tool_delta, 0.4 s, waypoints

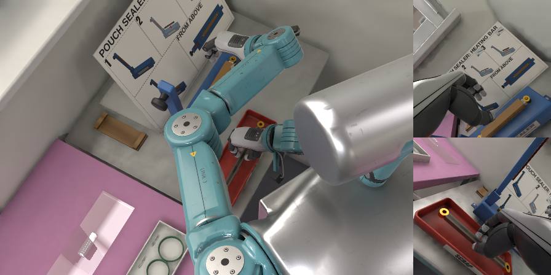R 81 1249 540, -3 100 3, -87 -4 49, 9, tips 15 34 124, 22 57 125, 4 58 125. L 37 1111 724, -16 98 9, 86 19 -48, 38, tips 15 -20 125, 21 -73 125, 4 -73 125. Base. Camera 1294, -1 91 42, 100 1 0

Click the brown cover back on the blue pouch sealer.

R500499524500500500491t500501500i500499499m500500499 L500500500500500500499t500500500i500500500m500500500
